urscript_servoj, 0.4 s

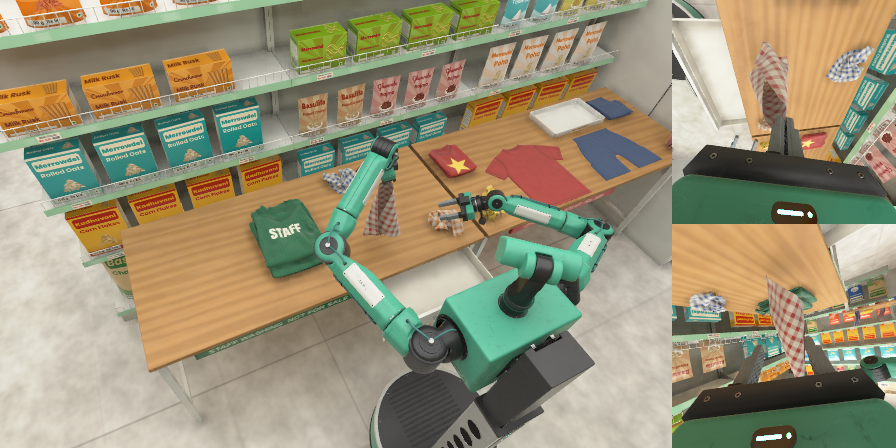R joints 54 68 -58 117 104 -32 -29, 583 -200 1070, 45 79 -41, -87 49 0, 60. L joints 95 18 -65 75 -93 98 137, 689 28 1235, 17 -26 -95, 96 -16 22, 2. Torso joints 670. Base. Camera -235 720 2359, 56 -30 -77, -43 -90 4
servoj([0.9402, 1.1795, -1.0201, 2.0453, 1.8134, -0.5543, -0.5129]) # right
rq_move(117) # right
servoj([1.6564, 0.3078, -1.1422, 1.3094, -1.6203, 1.7120, 2.3896]) # left
rq_move(250) # left
set_torso([0.670])
set_base([0.000, 0.000, 0.0000])

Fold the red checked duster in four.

rq_move(247) # left
set_base([0.000, 0.000, -0.0003])
